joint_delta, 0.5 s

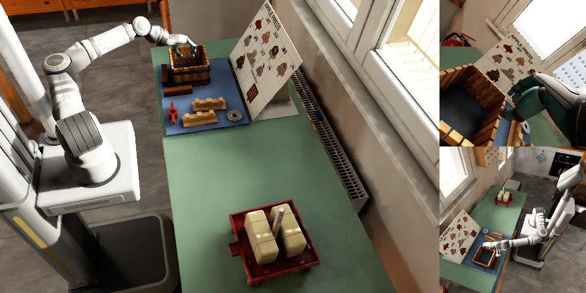R joints -111 86 -91 82 51 45 46, 415 446 163, 32 1 -95, 95 -4 32, 30, tips 13 18 104, 18 60 105, 4 60 106. Torso joints 537. Base. Camera 289 -677 987, 14 61 -78, 98 -22 1

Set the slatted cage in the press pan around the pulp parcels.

R494575461353476615642501t500500500i500501500m500500500 B500500500
